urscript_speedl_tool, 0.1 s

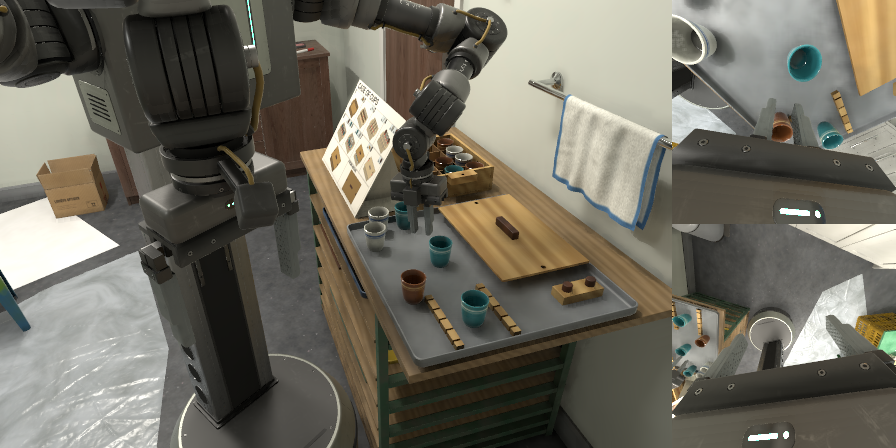R -108 287 347, 0 100 0, -70 0 -72, 110. L 151 589 908, 9 99 -6, 86 -10 -51, 23. Base. Camera 718, -3 53 85, 100 7 0

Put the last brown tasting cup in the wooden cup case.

speedl(in_tool([0.000, 0.000, 0.000, 0.00, 0.00, 0.00]), a=5) # right
rq_move(0) # right
speedl(in_tool([-0.136, -0.008, 0.007, 0.00, 0.00, 0.00]), a=5) # left
rq_move(201) # left
set_base([0.000, 0.000, 0.00])
